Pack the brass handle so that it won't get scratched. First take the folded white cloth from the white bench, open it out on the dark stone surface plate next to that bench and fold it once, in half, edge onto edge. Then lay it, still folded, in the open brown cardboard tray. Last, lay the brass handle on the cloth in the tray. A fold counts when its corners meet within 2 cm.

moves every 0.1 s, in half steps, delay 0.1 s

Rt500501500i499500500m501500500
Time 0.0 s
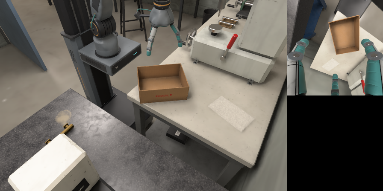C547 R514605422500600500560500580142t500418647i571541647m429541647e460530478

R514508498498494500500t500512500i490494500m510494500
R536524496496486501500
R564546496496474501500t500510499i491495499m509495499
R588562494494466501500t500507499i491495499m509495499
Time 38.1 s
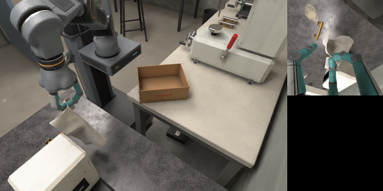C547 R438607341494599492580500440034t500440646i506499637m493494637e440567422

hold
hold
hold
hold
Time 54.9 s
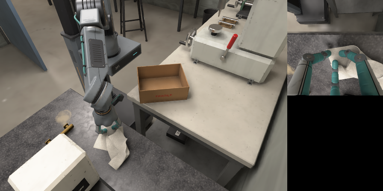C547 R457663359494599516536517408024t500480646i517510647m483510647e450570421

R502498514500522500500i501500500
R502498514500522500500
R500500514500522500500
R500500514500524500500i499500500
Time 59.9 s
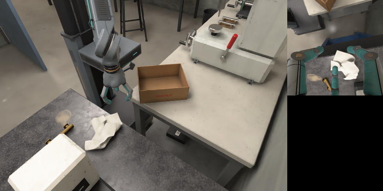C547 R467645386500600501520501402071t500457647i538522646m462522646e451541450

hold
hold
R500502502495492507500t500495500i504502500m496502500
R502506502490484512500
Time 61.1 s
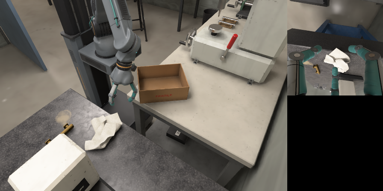C547 R468650387477594477554493416080t500452647i541524646m458524646e458539455

R505518507480466529500
R503518508480466529500
R503518506478466528500
R503520506478466528500
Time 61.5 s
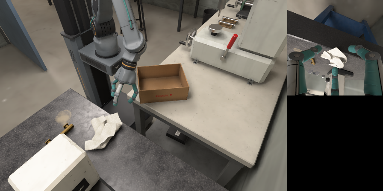C547 R468653387468586461571494429080t500452647i541524646m458524646e462539457

R503522504476468528500
R503528504474472528500
R500534500472478529500
R502538498468482527500
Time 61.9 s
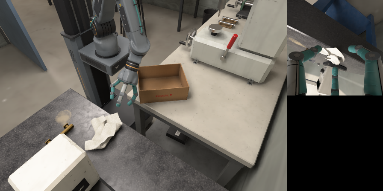C547 R468657388463574444582498443080t500452647i541524646m458524646e468542456

R499544496466488526500
R499546494465494522500
R501542494469496519500
R499536494472498515500
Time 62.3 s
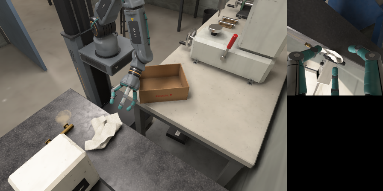C547 R468663386457557430586500448080t500452647i541524646m458524646e478551450

R500524498
R498512498491500506500
R500504500496500503500
hold
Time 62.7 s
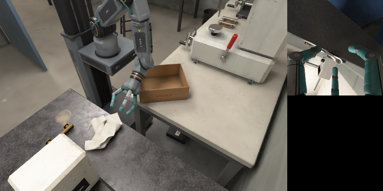C547 R468667386455548424586500449080t500452647i541524646m458524646e486560445

hold
R498498500
Rt500484500i494497500m506497500
Rt500487500
Rt500479497
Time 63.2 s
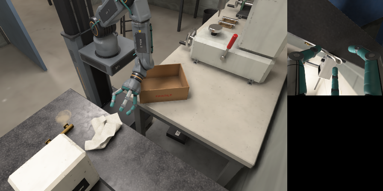C547 R468667386455547424586500449081t500448647i540523646m459523646e486560445

Rt500477494
Rt500481495
Rt500487497
Rt500492498
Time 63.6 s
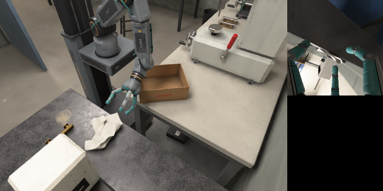C547 R468667386455547424586500449093t500421642i536521646m464521646e486560445

Rt500493498
Rt500493498
Rt500494498
Rt500494498
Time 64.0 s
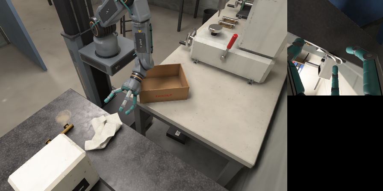C547 R468667386455547424586500449099t500410640i536521646m464521646e486560445

Rt500494498
Rt500495498
Rt500494497
Rt500494497
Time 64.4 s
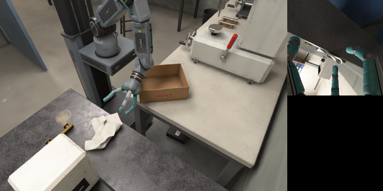C547 R468667386455547424586500449105t500402637i536521646m464521646e486560445

Rt500495497
Rt500495497
R498500498t500495496
Rt500496497
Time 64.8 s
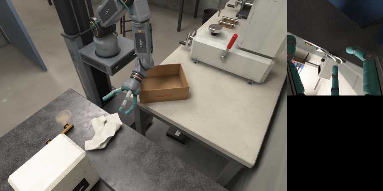C547 R468667386455547424586500449109t500396633i536521646m464521646e486560445

Rt500496497
hold
Rt500498498
Rt500497498
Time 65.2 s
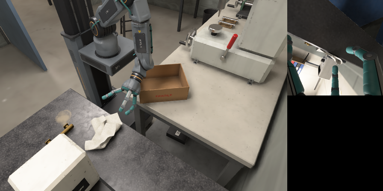C547 R468667385455547424586500449113t500390629i536521646m464521646e486560445

R498498498
R492500489t500497498
R486502478t500499499
R481504469
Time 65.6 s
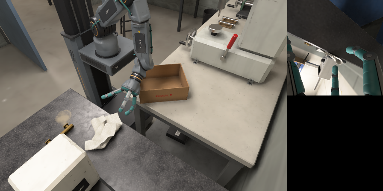C547 R467667384455547424586500449115t500387626i536521646m464521646e486560444

R478504465
R476504465t500501500
R479504467
R484502478t500502501
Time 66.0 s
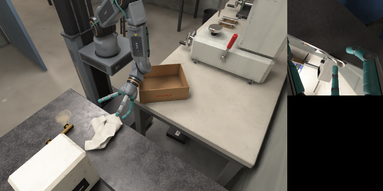C547 R464668379455547424586500449115t500387627i536521646m464521646e482562441

Rt500504502
R497498496t500503502
hold
Rt500501501
Rt500505504
Rt500510507i492495502m508495502
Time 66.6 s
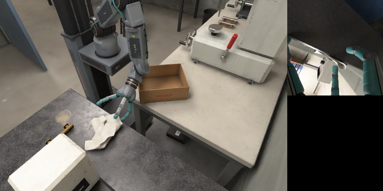C547 R462669377455547424586500449113t500391629i536521646m464521646e481562439

Rt500511509
Rt500509508i485491496m515491496
Rt500509508i485491495m515491495
Rt500507506i485492494m515492494
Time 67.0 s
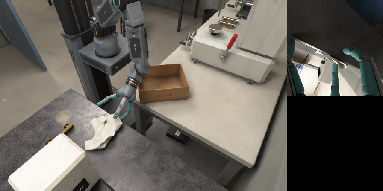C547 R462668377454547425585500448096t500395633i527515647m473516647e481562439

Rt500499500i486492493m514492493
Rt500492493i486492492m513492492
Rt500487487i487493491m513493491
Rt500490490i488493491m512493491
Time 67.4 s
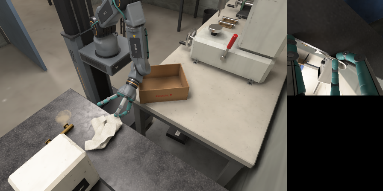C547 R463668377454547425585500448070t500393632i509505639m490505639e481562439

Rt500494493i488494490m513495490
Rt500498498i487495490m513496490
Rt500501501i487496490m514497490
Rt500501501i487496489m514498490
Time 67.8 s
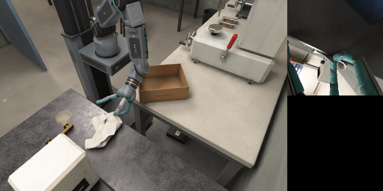C547 R462668376455547424586500449072t500383622i506499635m491499635e481562439

Rt500502502m514498490
hold
R498486500i486498490m514499490
R498468498i486498490m514499490
R495448495502500500500
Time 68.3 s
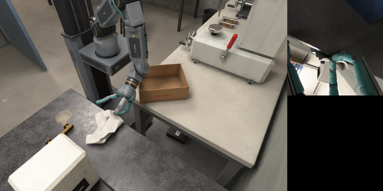C547 R462668376455547424586500449071t500385624i506498633m491497633e480562439

R493438491506500497500i486498489m514499490
R490434485511500492500
R487434482517500489500
R484438478522500486500m514500491
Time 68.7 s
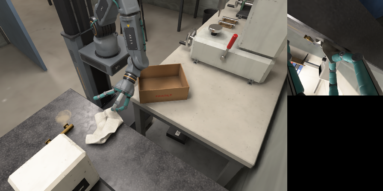C547 R461658375456551426586500449071t500385624i505497632m492497631e475554444

R484440476524500486500
R484440476526500486500
R484440474524500484500
R486444476524500484500
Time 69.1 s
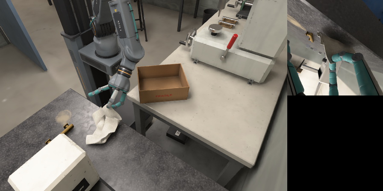C547 R459649371460564434586501448071t500385624i505497632m492497631e465544451

R486448478522500486500
R491460483517498489500i487498489
hold
hold
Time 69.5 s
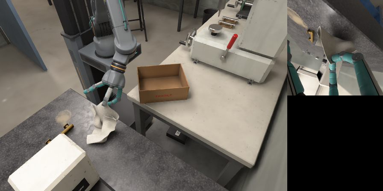C547 R457641368465573442586500449071t500385624i505497631m492497631e458539455

hold
hold
hold
R498494500
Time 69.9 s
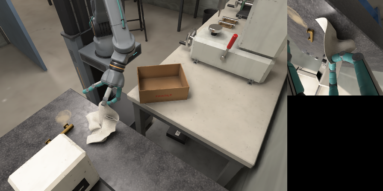C547 R457641368466574442586500449071t500385624i506497631m492497631e457539456

R495472495508502497500
R492446489513502492500
R491424483519500489500
R491412479522500486500
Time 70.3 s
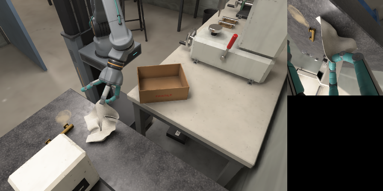C547 R456636367467577446586500448071t500385624i506497631m492497630e455538457

R491406479524500484500
R491404479526500484500
R493404483526498484500
R496404486526498484500
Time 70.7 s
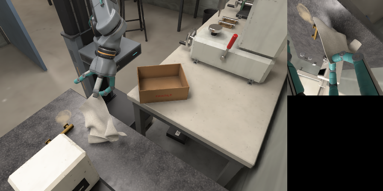C547 R454621364473586457585500448071t500385624i506497631m492496630e450535460

R499402494524498484500
R500402498524498484500
R502402502524498486500
R505404503524500486500
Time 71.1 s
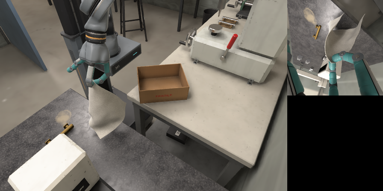C547 R454605363482593469586500448071t500385624i506497631m492496630e448536458

R505412505522500488500
R505424505519500489500
R503448506
hold
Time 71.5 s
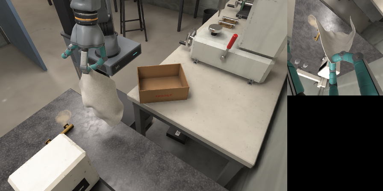C547 R455592364488597480586500448071t500385624i506497631m492496630e447538453

hold
hold
hold
hold
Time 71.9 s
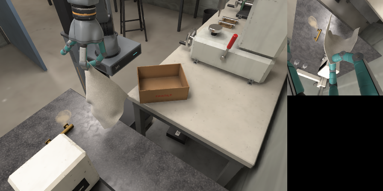C547 R455590364489598482586500449071t500385624i506497631m493496630e447539452

hold
R504500501502502498500
R524504510505508495500
R548510521511514492500
